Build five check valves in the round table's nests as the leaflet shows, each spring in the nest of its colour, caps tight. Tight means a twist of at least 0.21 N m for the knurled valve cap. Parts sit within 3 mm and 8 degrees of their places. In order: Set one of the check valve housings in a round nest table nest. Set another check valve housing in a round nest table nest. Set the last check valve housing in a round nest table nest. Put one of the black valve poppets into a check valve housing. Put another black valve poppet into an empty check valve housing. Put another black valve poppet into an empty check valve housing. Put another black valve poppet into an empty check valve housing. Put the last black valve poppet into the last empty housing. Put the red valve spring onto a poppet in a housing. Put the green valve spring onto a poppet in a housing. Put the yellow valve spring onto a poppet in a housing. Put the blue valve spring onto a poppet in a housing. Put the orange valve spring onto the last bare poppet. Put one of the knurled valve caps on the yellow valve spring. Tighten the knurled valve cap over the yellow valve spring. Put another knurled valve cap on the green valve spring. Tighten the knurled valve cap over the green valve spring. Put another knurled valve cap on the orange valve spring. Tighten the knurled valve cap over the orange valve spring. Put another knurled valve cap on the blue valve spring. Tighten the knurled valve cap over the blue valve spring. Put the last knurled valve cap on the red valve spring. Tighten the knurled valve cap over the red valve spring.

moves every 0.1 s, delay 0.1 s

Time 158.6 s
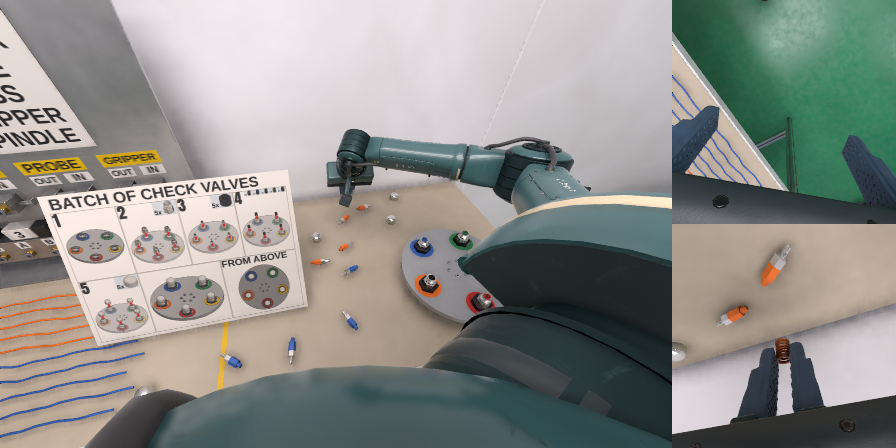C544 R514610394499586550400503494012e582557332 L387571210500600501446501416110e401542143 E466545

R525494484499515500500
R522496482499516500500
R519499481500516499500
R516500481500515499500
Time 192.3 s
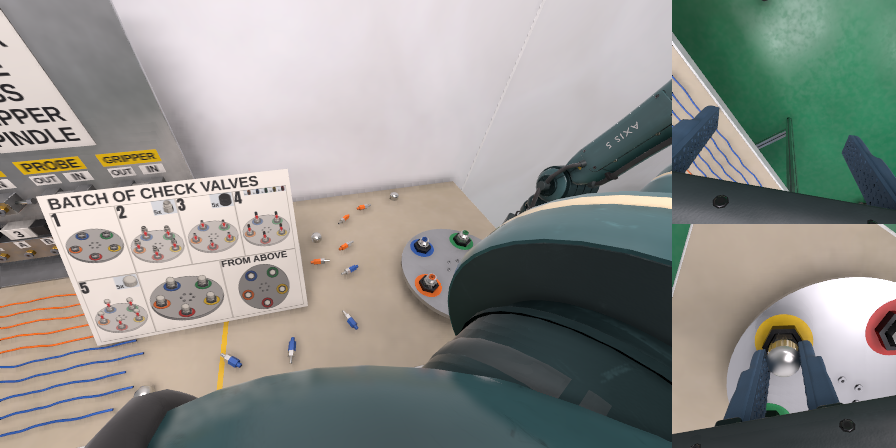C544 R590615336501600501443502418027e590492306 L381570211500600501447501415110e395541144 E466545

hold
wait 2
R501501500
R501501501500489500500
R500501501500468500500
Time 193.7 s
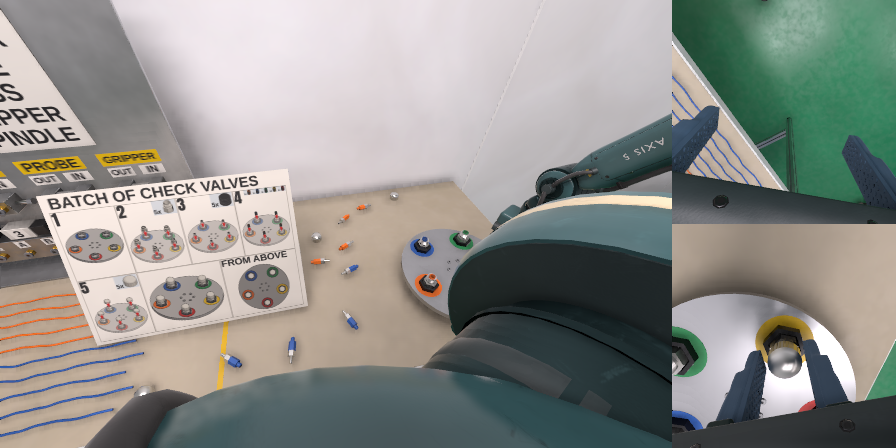C544 R591615336499600501563502422035e600498297 L381570211500600501447501415110e395541144 E466545

R500500500500449500500e508507492
R500500500500449500500e507507492
R500500499500447500500
R500500500500448500500
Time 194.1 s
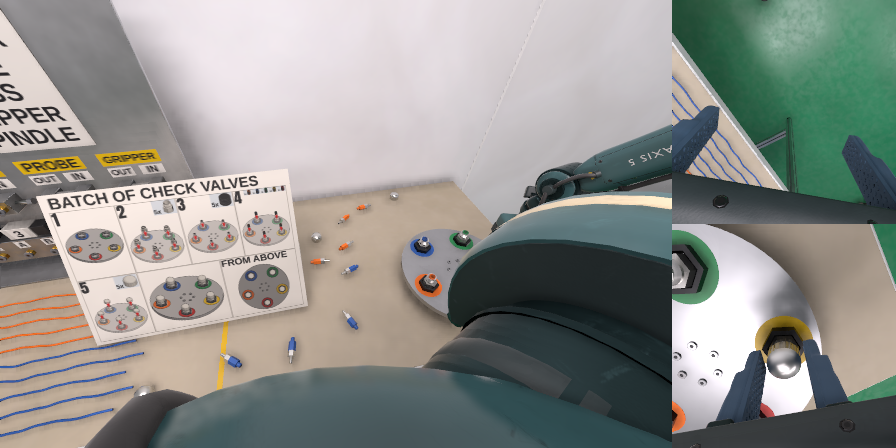C544 R591615336498600500600502500035e604501293 L381570211500600501447501415110e395541144 E466545

R500501500500448500500
R500501500500448500500
R500500500500447500500
R500500500500447500500
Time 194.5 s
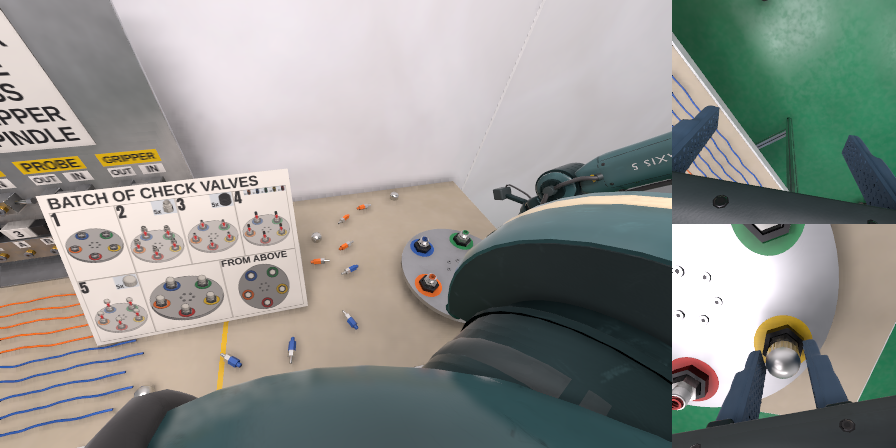C544 R591615336499600499578501563035e606504291 L381570211500600501447501415110e395541144 E466545

R500500500500447500500
R500500500500448500500
R500500500500449500500
R500500500500448500500e505506494
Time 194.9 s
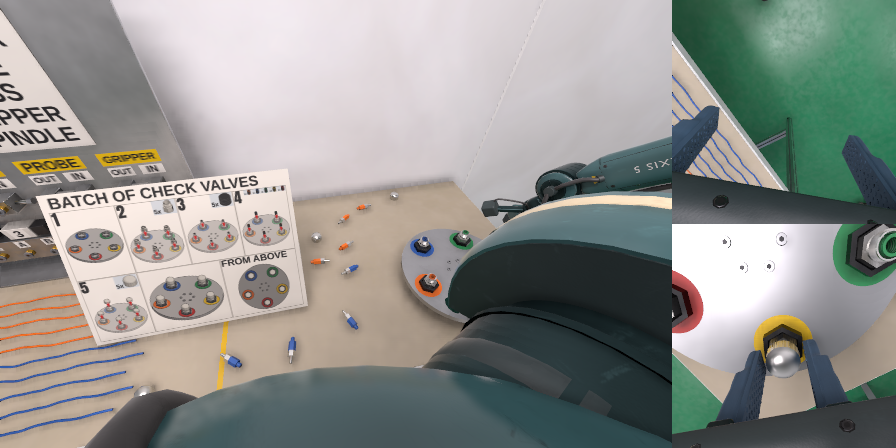C544 R591615336500600499510501599035e608505289 L381570211500600501447501415110e395541144 E466545

R500500500500448500500e505507494
R500500500500448500500
R500500500499447500500
R500499500499448500500
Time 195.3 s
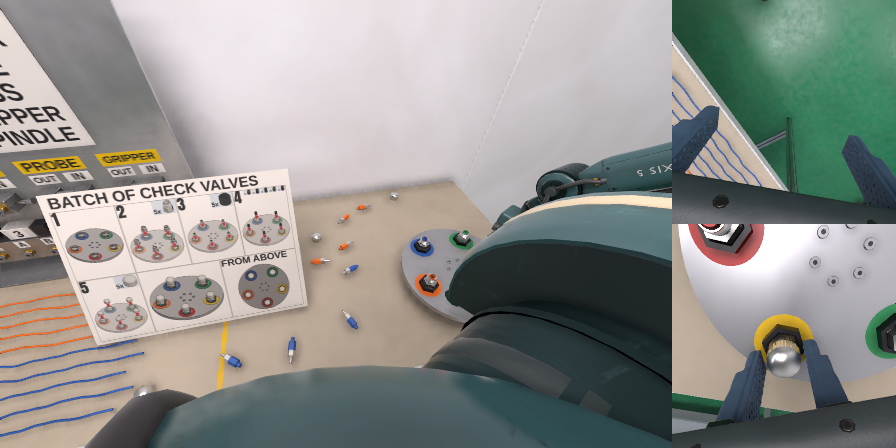C544 R591615336501600499437501578035e610508287 L381570211500600501447501415110e395541144 E466545

R500500500500460500500
R500500500500481500500
R500500500500495500500
hold
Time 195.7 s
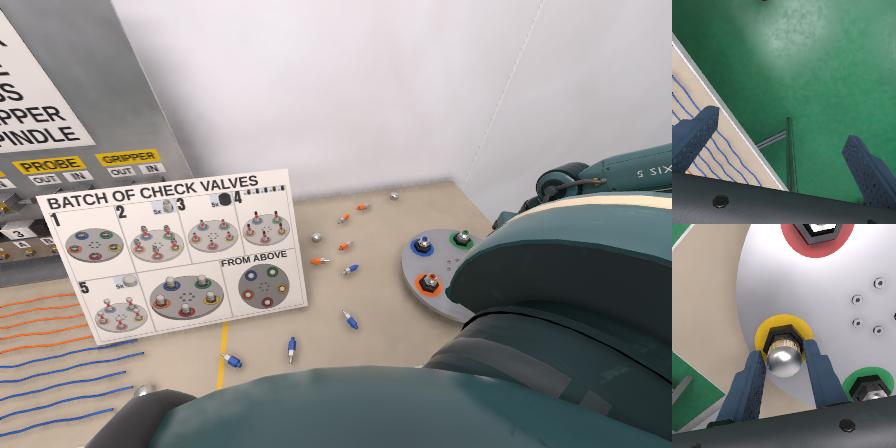C544 R591615336501600499403502524035e610509286 L381570211500600501447501415110e395541144 E466545

hold
R500500500500500500488
hold
hold
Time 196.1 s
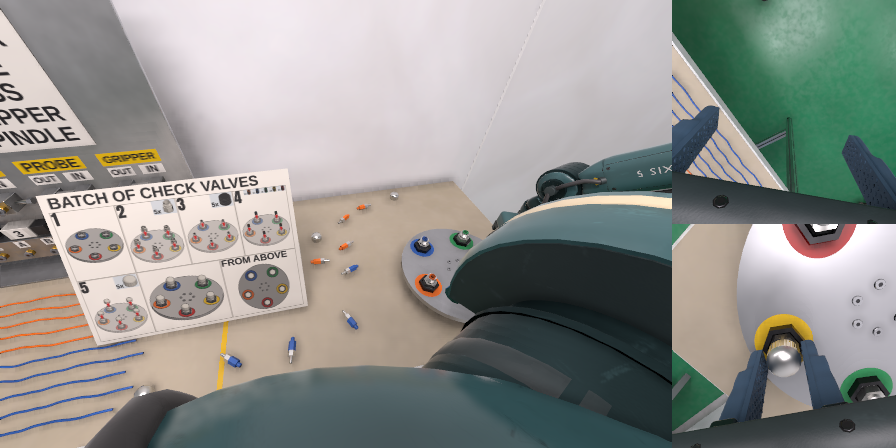C544 R591615336501600499402502522028e610509286 L381570211500600501447501415110e395541144 E466545

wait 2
R500500500500501500494
hold
R500500500500500500500
hold
R500501500500506500500
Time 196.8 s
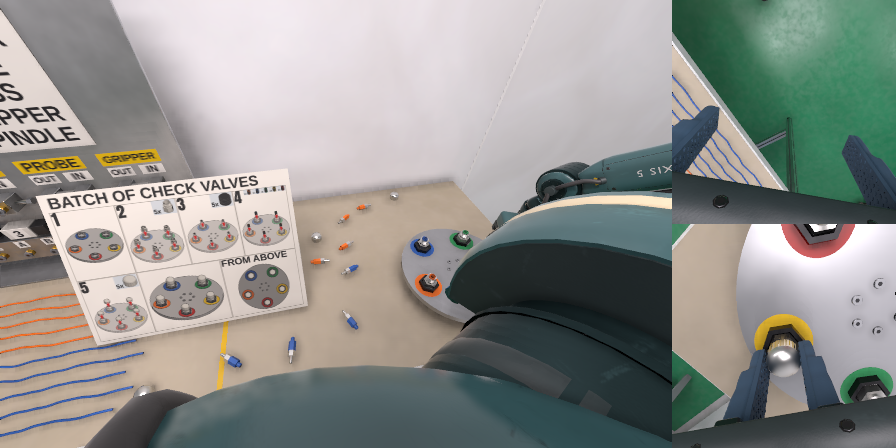C544 R591615336501600499403502523027e610509286 L381570211500600501447501415110e395541144 E466545

R500501500500517500500
R500502500500525500500
R500502500500527500500
R500502500500528500500
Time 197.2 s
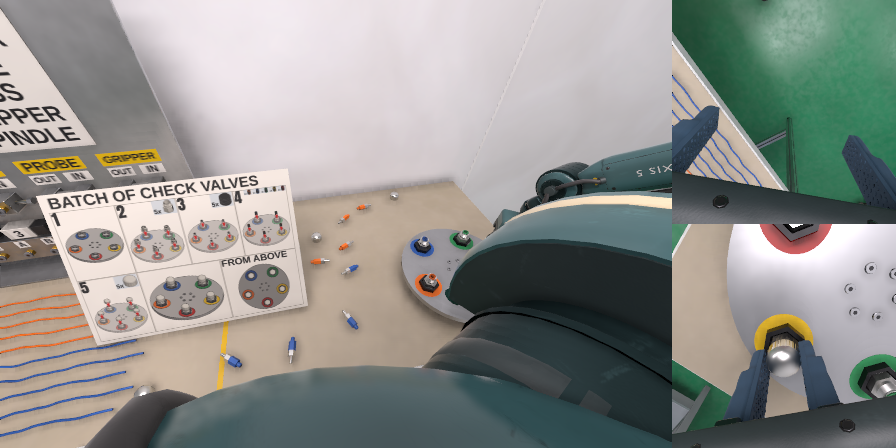C544 R591615336501600499408502538027e610508287 L381570211500600501447501415110e395541144 E466545

R500502500500528500500
R500502500500528500500
R500502500500528500500
R500502500500528500500
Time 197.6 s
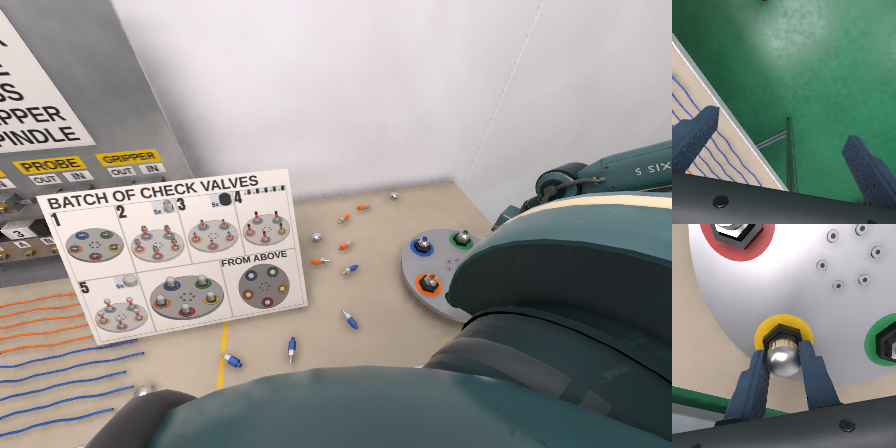C544 R591615336501600499435502576027e609507288 L381570211500600501447501415110e395541144 E466545

R500502500500529500500
R500502500500528500500
R500502500500528500500
R500502500500528500500
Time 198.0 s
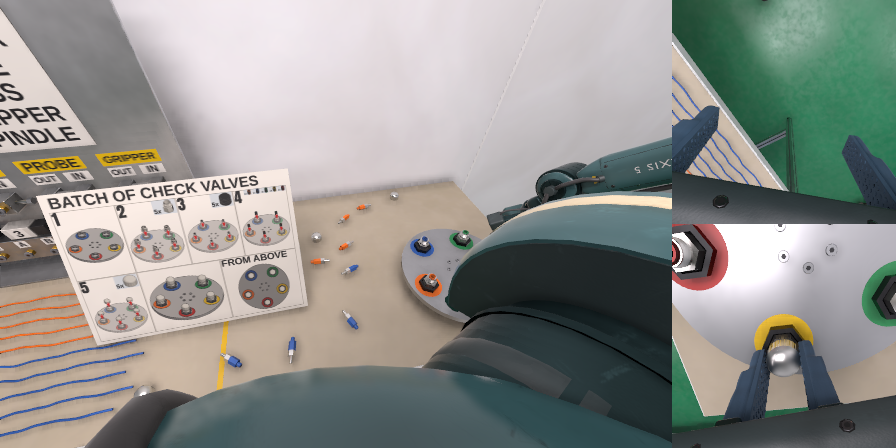C544 R591615336500600498471502596027e608506289 L381570211500600501447501415110e395541144 E466545

R500501500500528500500
R500502500500528500500
R500502500500528500500
R500502500500528500500
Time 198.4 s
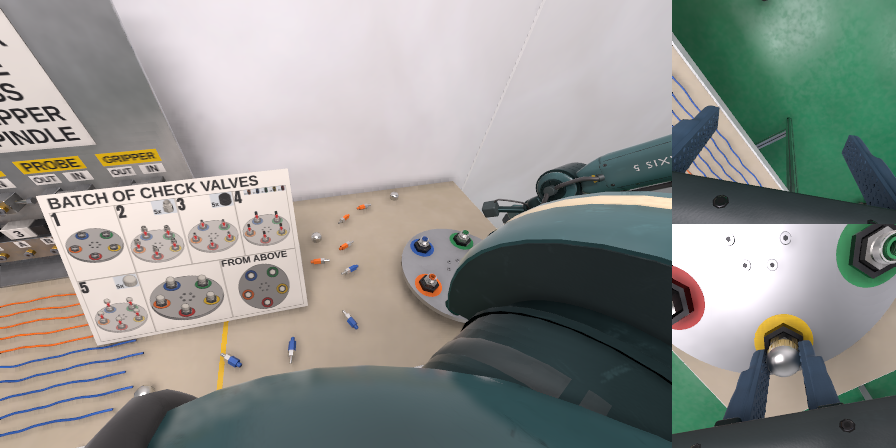C544 R591615336500600498507502600027e607504290 L381570211500600501447501415110e395541144 E466545

R500501500500528500500
R500502500500528500500
R500502500500528500500
R500502500500528500500
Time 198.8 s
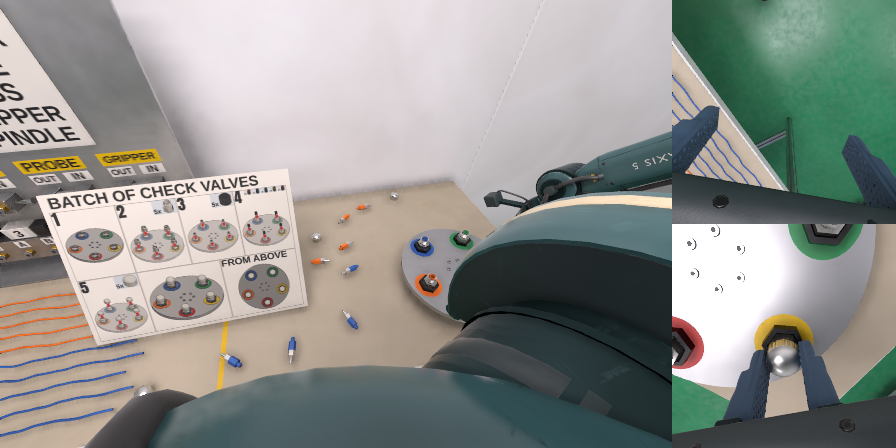C544 R591615336499600499552502586027e606503292 L381570211500600501447501415110e395541144 E466545

R500502500500528500500
R500502500500528500500
R500502500500528500500
R500502501500528500500
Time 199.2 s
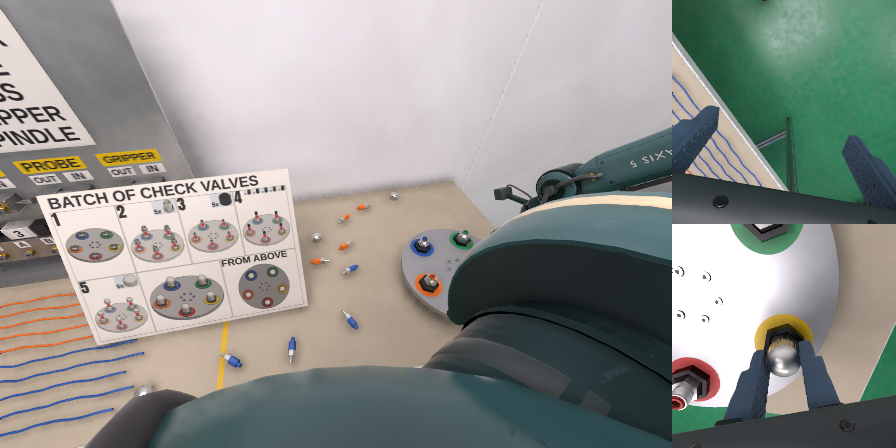C544 R591615336498600499582502557027e604501293 L381570211500600501447501415110e395541144 E466545

R500502501500527500500
R500502501500527500500
R500501501500528500500
R500502501500528500500
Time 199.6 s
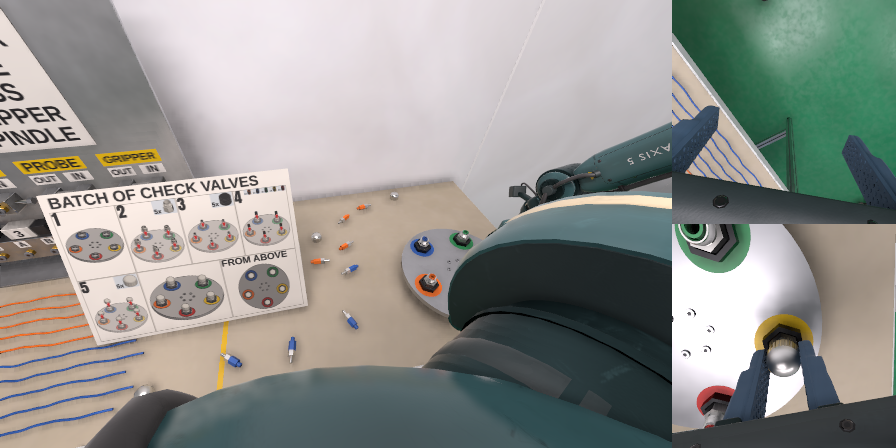C544 R592612333498600500598502519027e603496293 L381566210500600501447501415110e395538143 E466545

R500502501500528500500
R500502501500528500500
R501501501500528500500
R501502501500528500500
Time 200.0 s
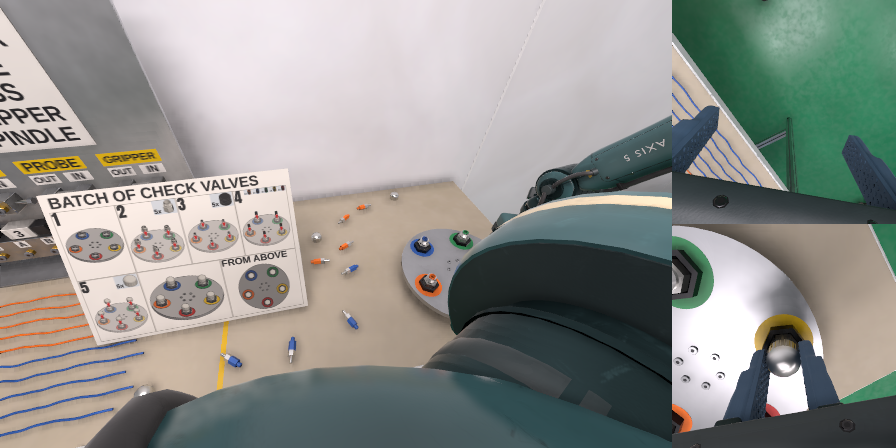C544 R592612333498600500597502477027e601494295 L381566210500600501447501415110e395538143 E466545

R501502501500528499500
R501502501500527499500
R501502501500528500500
R501501501500528500500
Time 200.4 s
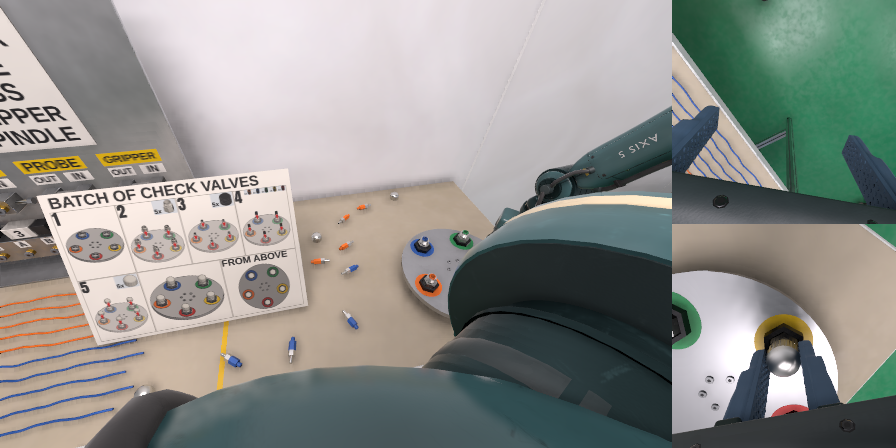C544 R591612333499600501583501444027e598492298 L381566210500600501447501415110e395538143 E466545

R501502500500528500500
R501502500500528499500
R501502500500527499500
R501501500500527500500
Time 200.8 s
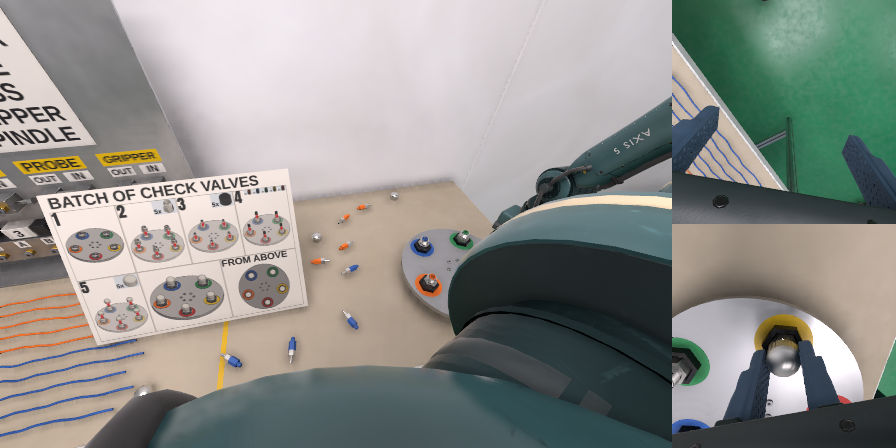C544 R590616336499600502549502413027e594494303 L381570211500600501447501415110e395541144 E466545

R501502500500528500500
R501502500500528500500
R501502500500528500500
R501502500500528500500
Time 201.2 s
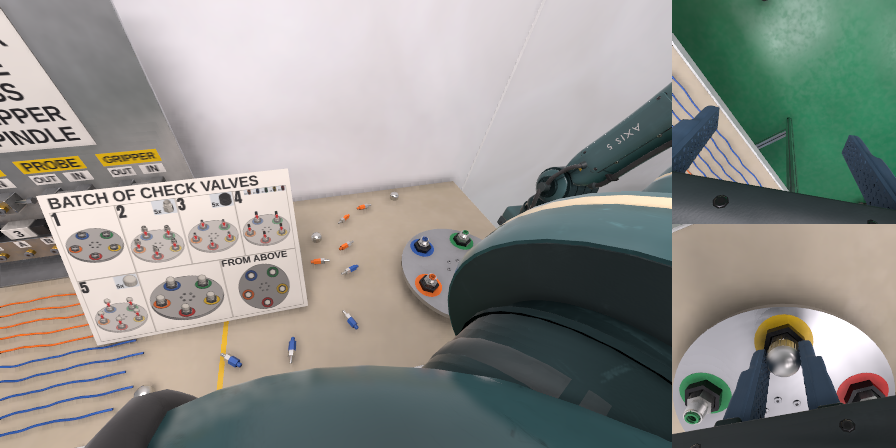C544 R590616336500600502510502401027e590493306 L381570211500600501447501415110e395541144 E466545

R501502500499528500500
R501502500499528500500
R501501500500527499500
R501501500500522499500
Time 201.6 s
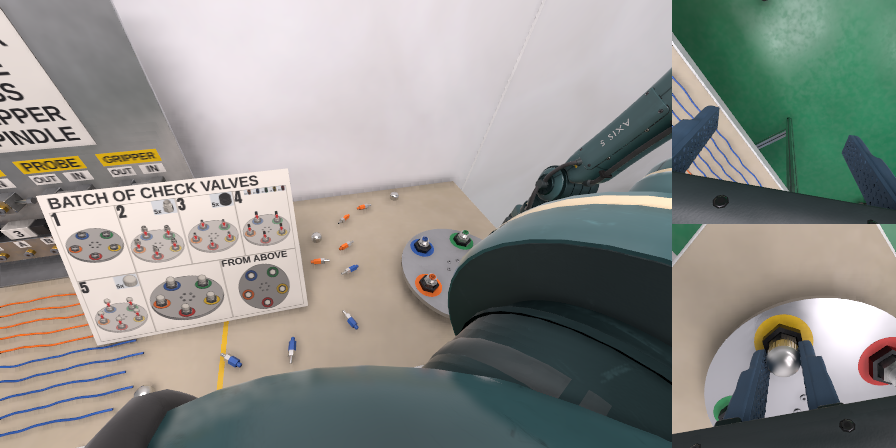C544 R590616336500600501474501403027e587492309 L381570211500600501447501415110e395541144 E466545

hold
R501501500500503500500
hold
hold
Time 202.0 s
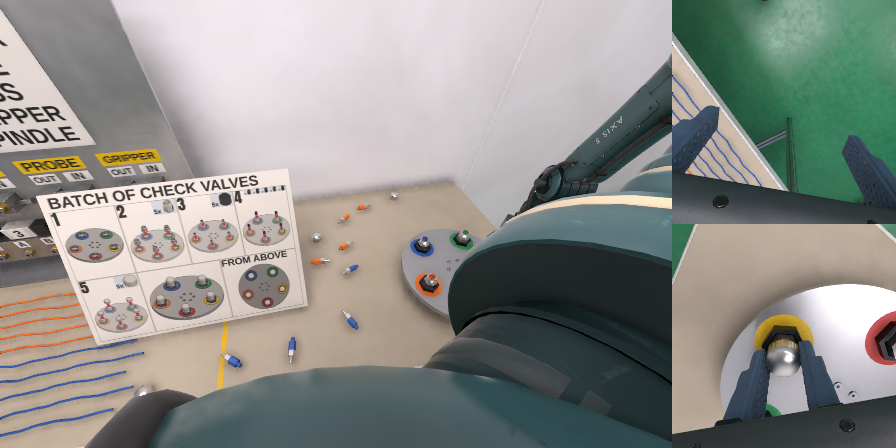C544 R590616336501600501451502413027e584491311 L381570211500600501447501415110e395541144 E466545

R501501500500499500514
R501501500500499500508
hold
hold
